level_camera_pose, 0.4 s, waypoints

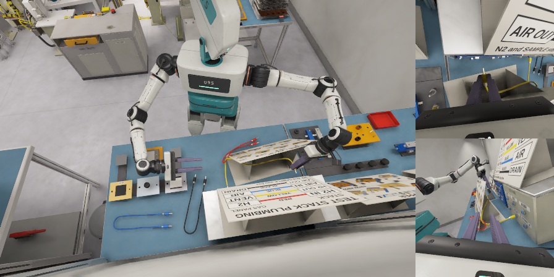R -49 861 311, 96 22 14, 2 49 -87, 30. L 420 889 305, -34 93 -16, -90 -37 -23, 14. Base. Camera 1060, -1 89 46, 100 1 0
R488715328596522514502549413030 L605722326466593484410463477014 B500500500

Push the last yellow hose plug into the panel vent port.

R489715327596522515503549413030 L597722320465593486409463483000 B500500539
